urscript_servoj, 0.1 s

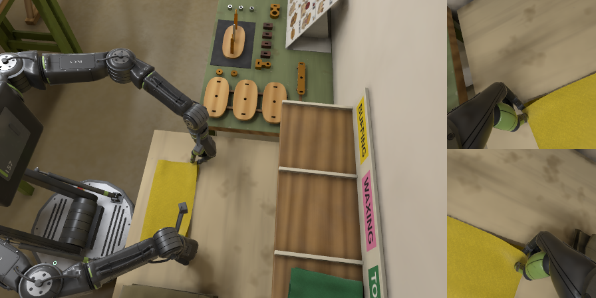R joints 81 26 -92 59 89 -72 44, 574 -145 26, -52 22 -83, 83 -8 -55, 0, tips 15 38 124, 16 55 126, 7 44 67, -10 42 59, -21 40 54. L joints 81 24 -92 54 90 -72 42, 586 148 26, -51 -23 -83, -83 -9 54, 0, tips 14 -38 124, 16 -54 126, 7 -44 67, -10 -41 60, -21 -40 54. Torso joints 384. Base. Camera 760 -387 1145, -6 47 -88, 99 12 -1
servoj([1.4078, 0.4478, -1.6043, 1.0304, 1.5581, -1.2581, 0.7715]) # right
rq_move(255) # right
set_thumb([0.015, 0.038, 0.124]) # right
set_index([0.016, 0.055, 0.126]) # right
set_middle([0.007, 0.044, 0.067]) # right
set_ring([-0.010, 0.042, 0.059]) # right
set_little([-0.021, 0.040, 0.054]) # right
servoj([1.4109, 0.4177, -1.6059, 0.9512, 1.5726, -1.2563, 0.7369]) # left
rq_move(255) # left
set_thumb([0.014, -0.038, 0.124]) # left
set_index([0.016, -0.054, 0.126]) # left
set_middle([0.007, -0.044, 0.067]) # left
set_ring([-0.010, -0.041, 0.060]) # left
set_little([-0.021, -0.040, 0.054]) # left
set_torso([0.384])
set_base([0.000, 0.000, 0.0000])

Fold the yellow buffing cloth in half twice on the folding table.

servoj([1.4102, 0.4465, -1.6027, 1.0269, 1.5594, -1.2612, 0.7692]) # right
rq_move(216) # right
set_thumb([0.015, 0.026, 0.124]) # right
set_index([0.015, 0.068, 0.125]) # right
set_middle([0.007, 0.044, 0.073]) # right
set_ring([-0.010, 0.040, 0.065]) # right
set_little([-0.022, 0.040, 0.057]) # right
servoj([1.4150, 0.4210, -1.6039, 0.9552, 1.5734, -1.2613, 0.7374]) # left
rq_move(213) # left
set_thumb([0.015, -0.026, 0.125]) # left
set_index([0.015, -0.069, 0.126]) # left
set_middle([0.007, -0.043, 0.072]) # left
set_ring([-0.010, -0.041, 0.062]) # left
set_little([-0.021, -0.039, 0.058]) # left
